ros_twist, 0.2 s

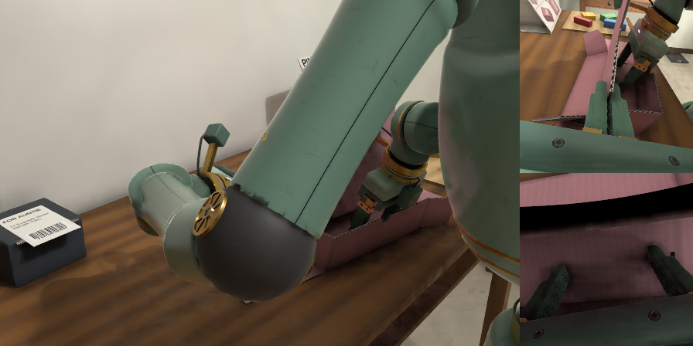R 330 43 17, 35 9 -93, 25 -97 0, 89. L 330 231 120, 22 -94 -25, -97 -21 -9, 2. Base. Camera -317 619 463, 81 -44 -38, -48 -88 0

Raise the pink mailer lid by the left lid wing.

right_twist: {linear: {x: 0.000, y: 0.000, z: 0.000}, angular: {x: 0.00, y: 0.00, z: 0.00}}
right_gripper: {position: 0.090}
left_twist: {linear: {x: 0.001, y: 0.004, z: -0.005}, angular: {x: 0.00, y: 0.00, z: 0.00}}
left_gripper: {position: 0.000}
cmd_vel: {linear: {x: 0.000, y: 0.000}, angular: {z: 0.00}}
